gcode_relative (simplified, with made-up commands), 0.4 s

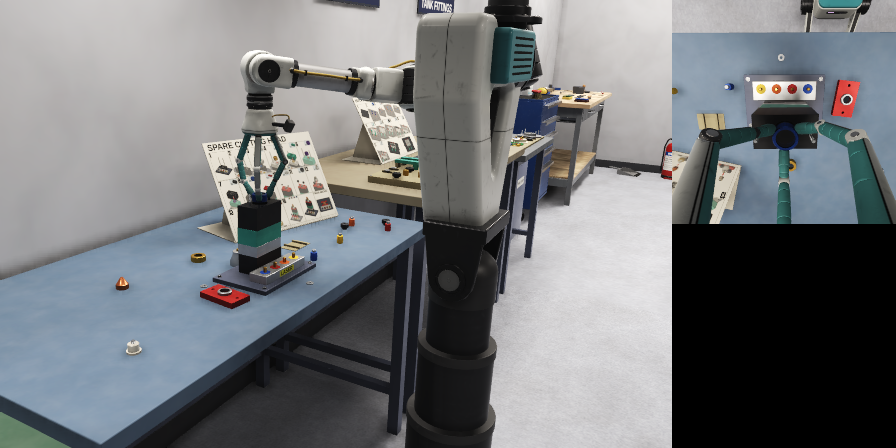R 592 -287 201, 1 0 -100, 50 87 0, 30, tips 0 -19 199, 19 12 199, -20 12 199. Base. Camera -237 823 548, 47 -84 -29, -87 -49 3

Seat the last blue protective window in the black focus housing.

G91 G1 X-0.3 Y-0.5 Z-6.4 A0.0 B0.0 C0.0 S15.6
